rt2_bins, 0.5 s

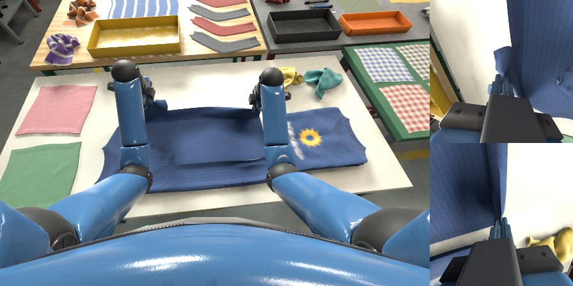R 624 -178 859, 22 3 -98, 97 10 22, 5. L 625 269 915, 33 2 -94, -93 18 -32, 5. Base. Head 0 62. Camera 95 0 1536, 47 0 -88, 0 -100 0

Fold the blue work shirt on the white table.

0 103 125 135 130 100 128 255 74 123 140 111 102 172 254 128 128 128 128 128
